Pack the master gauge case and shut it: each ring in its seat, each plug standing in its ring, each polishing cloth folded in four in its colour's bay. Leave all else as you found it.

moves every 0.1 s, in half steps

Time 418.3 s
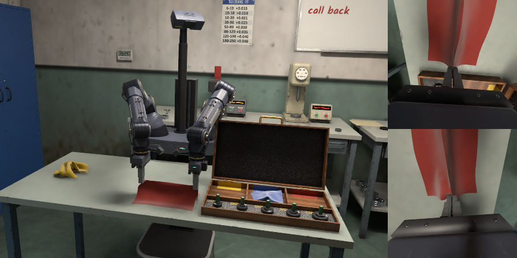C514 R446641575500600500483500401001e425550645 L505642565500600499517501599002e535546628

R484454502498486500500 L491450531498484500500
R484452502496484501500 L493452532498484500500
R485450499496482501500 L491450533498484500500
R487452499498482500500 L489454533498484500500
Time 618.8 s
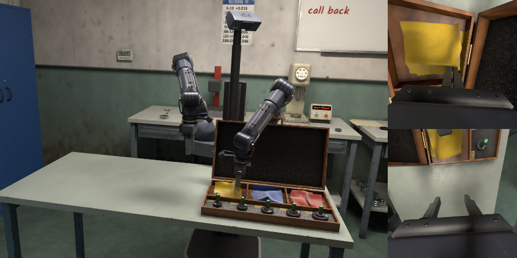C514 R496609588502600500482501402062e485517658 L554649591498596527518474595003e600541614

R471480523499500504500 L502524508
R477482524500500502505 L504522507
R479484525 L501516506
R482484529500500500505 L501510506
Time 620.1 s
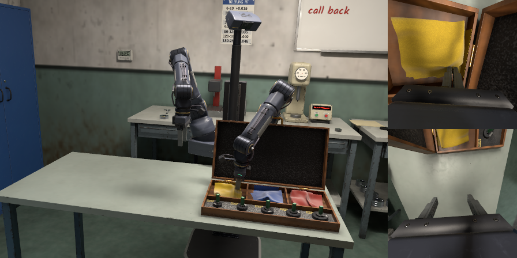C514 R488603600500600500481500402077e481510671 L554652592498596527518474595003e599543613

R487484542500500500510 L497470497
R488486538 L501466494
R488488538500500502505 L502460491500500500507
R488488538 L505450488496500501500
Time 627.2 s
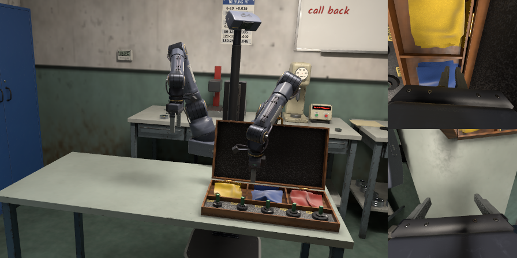C514 R479595625500600500481500402107e477504698 L570638586503598521518479596011e608532620

L494426491492500500500
L493422489490500500517
L496424491490500502500
L498424490490500502508
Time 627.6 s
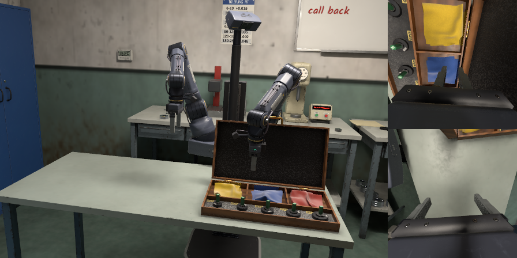C514 R479595625500600500481500402107e477504698 L569623584503599514518486597028e610525627

L500426490492500502500
L498428490492500502504
L498442492492500502500
L499454494
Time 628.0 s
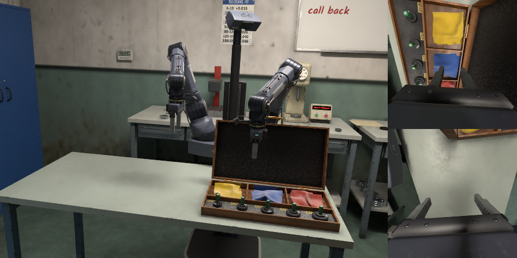C514 R479595625500600500481500402107e477504698 L568609582501600508519492598040e612519633

L500476498
hold
L500498502
L500500502498500500500
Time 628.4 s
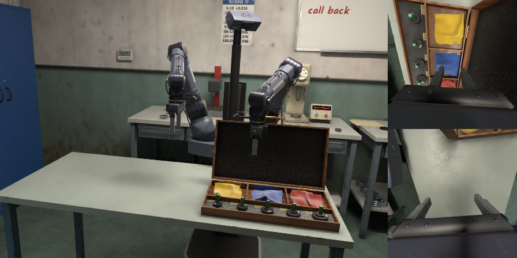C514 R479595625500600500481500402107e477504698 L568606581501600508519492598040e612519634

hold
hold
L505480505
L510458508498500500500
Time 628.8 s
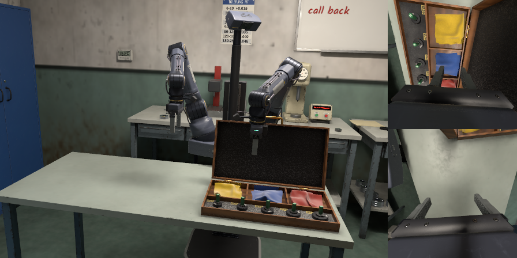C514 R479595625500600500481500402107e477504698 L568605581501600507519493598040e612518635

L515430511496500501500
L518414514496500501500
L520404516496500501500
L521406520496500501500
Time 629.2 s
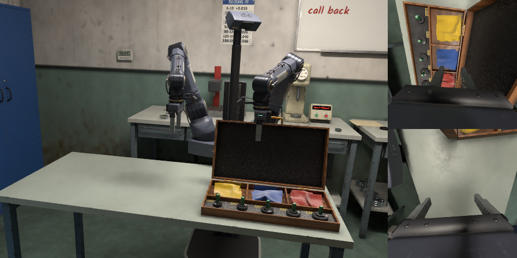C514 R479595625500600500481500402107e477504698 L571589583500600504519496598040e616513643

L523408521496500501500
L526414523496500499500
L529428528496500499500
L535438537496498501500
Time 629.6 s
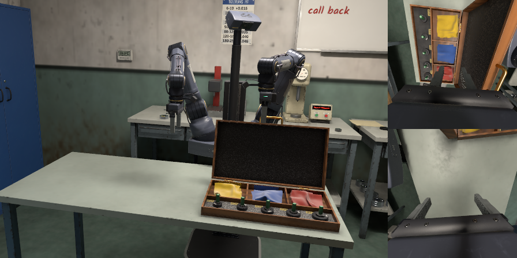C514 R479595625500600500481500402107e477504698 L577571588500600501519499598040e620508652

L544456547496492501500
L553468557494486499500
L556482565494484499500
L560492572494484499500
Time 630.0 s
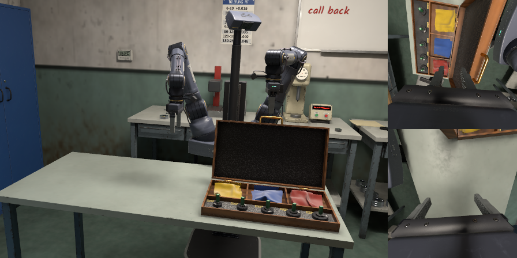C514 R479595625500600500481500402107e477504698 L587564599500600496510504599040e627505668

L563498574494484499500
R500500502 L565500573494484499500
L564498571496484499500
L562498572496486499500
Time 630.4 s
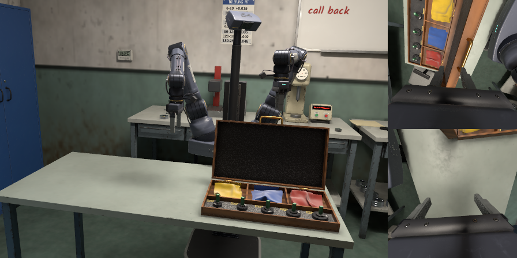C514 R479595625500600500481500402107e477504698 L600564614501600492499508600040e634504688

L561498574496486499500
L561498576494484499500
L562496572494484499500
L564496569494484499500
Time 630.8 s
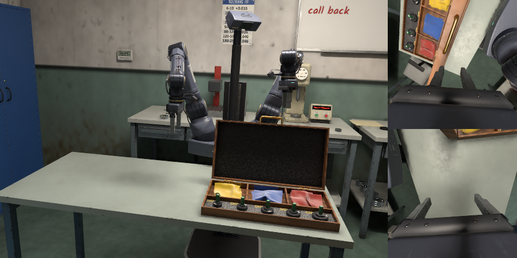C514 R479595625500600500481500402107e477504697 L612564629502599487488513598040e637509710

L562496572496484499500
L560494572496484499500
L550494562496488499500e489534575
L537496545498492499500
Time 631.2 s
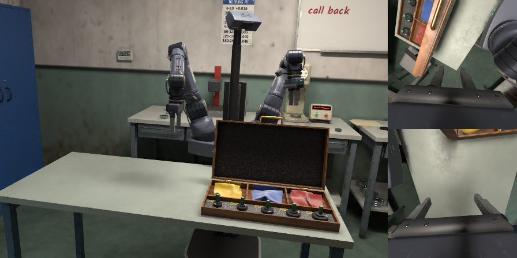C514 R479595626500600500481500402107e477504697 L624563643503599483478517596040e636517728

L520498524500496500500
L508498508500498500500
hold
hold
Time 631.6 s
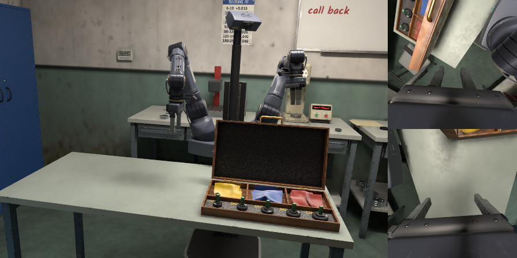C514 R479595626500600500481500402107e477504697 L627563646504599483476517596040e635518731

hold
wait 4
B500501496
B500501485
L500500500 B500500469
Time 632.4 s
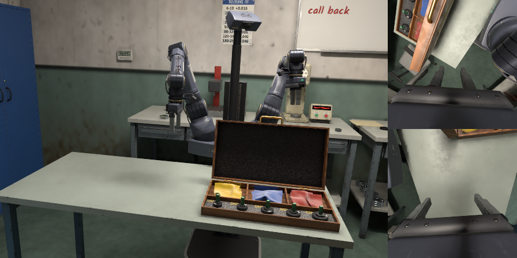C514 R478595627500600500480500402107e477504699 L626563644504599483478517596040e636518730

B500499453
B500500441
B500500433
B500500427
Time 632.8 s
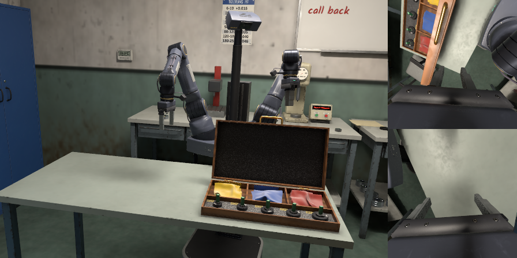C514 R466595640500600500465500407107e476504712 L614563634501599483493517598040e638518717

B500500428
B500500432
B500500440
B500500451
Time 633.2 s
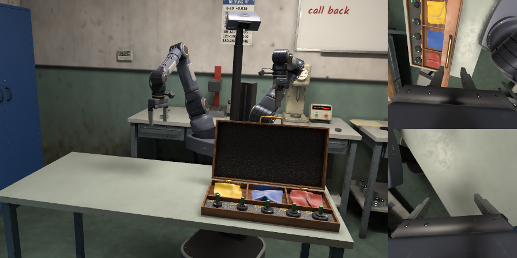C514 R454595660500600500447500415107e477504728 L598563625498599483512517598040e637518701

B500500467
B500500483
hold
hold
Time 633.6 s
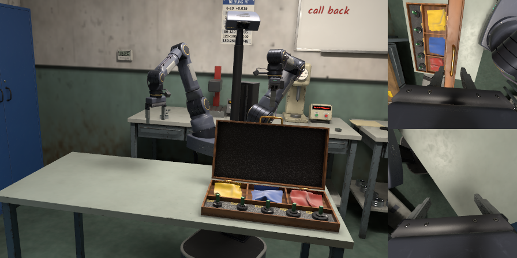C514 R451595666500600500442500419107e478504733 L593563622497599483518517597040e636518696

L502506500 B500500500
L501514498
L501528496
L501538496
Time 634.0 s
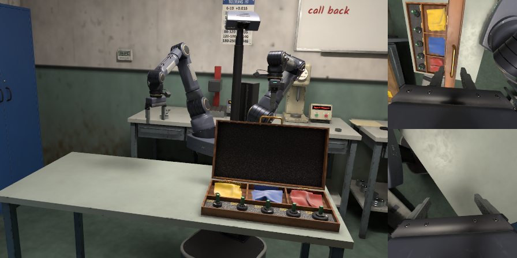C514 R451595666500600500442500419107e478504733 L593566621497599483518517597040e636518696

L501542496
L501540496
L499532496
L500522498
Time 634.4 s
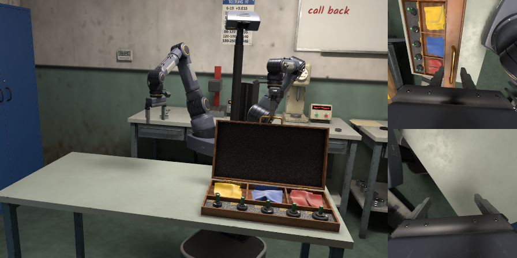C514 R451595666500600500442500419107e478504733 L593574620497599483518517597040e636518696

L500518498
L500518498
L502514500
L502508500
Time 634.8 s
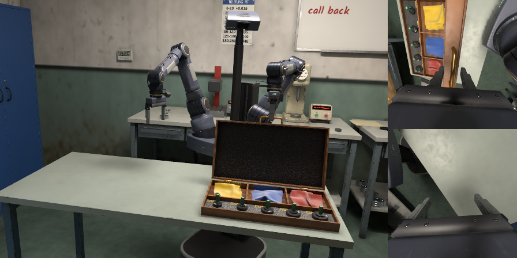C514 R451595666500600500442500419107e478504733 L593578620497599483518517597040e636518695

L500504500
hold
L500500502
L502500501500500500485
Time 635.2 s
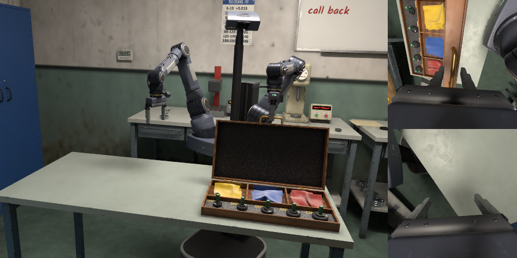C514 R451595666500600500442500419107e478504733 L593578620497599483518517597040e636517695

hold
hold
hold
hold
hold
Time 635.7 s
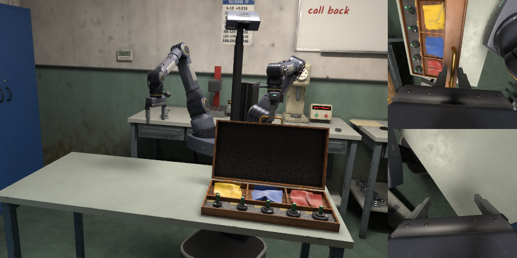C514 R451595666500600500442500419107e478504733 L593578620497599483518517597025e636517695

L500498502498500500487
hold
L500498502500500500500
hold
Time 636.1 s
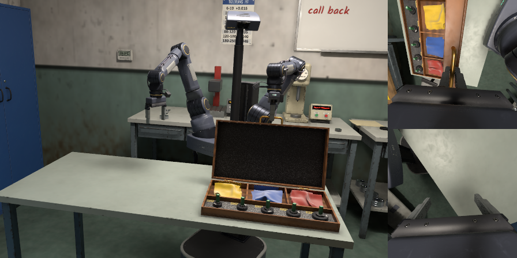C514 R451595666500600500442500419107e478504733 L593578620497598483518518597012e636518696

L500500500
hold
L500500502500500500488
hold
hold
